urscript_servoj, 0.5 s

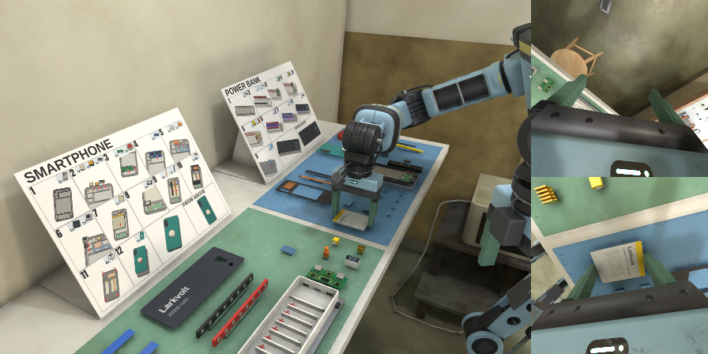R joints 80 19 -74 93 -118 95 -1, 471 -60 842, 0 1 -100, 93 -36 0, 82. L joints 124 93 -90 138 -81 99 -119, 290 389 1041, 0 0 -100, -25 97 0, 110. Torso joints 455. Base. Camera 530 855 1418, 16 -87 -46, -98 -17 0
servoj([1.3993, 0.3386, -1.2937, 1.6171, -2.0668, 1.6601, -0.0220]) # right
rq_move(66) # right
servoj([2.1610, 1.6245, -1.5723, 2.4134, -1.4058, 1.7344, -2.0817]) # left
rq_move(0) # left
set_torso([0.455])
set_base([0.000, 0.000, 0.0000])

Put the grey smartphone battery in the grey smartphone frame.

servoj([1.4207, 0.3450, -1.2787, 1.6434, -2.0430, 1.6906, -0.0088]) # right
rq_move(77) # right
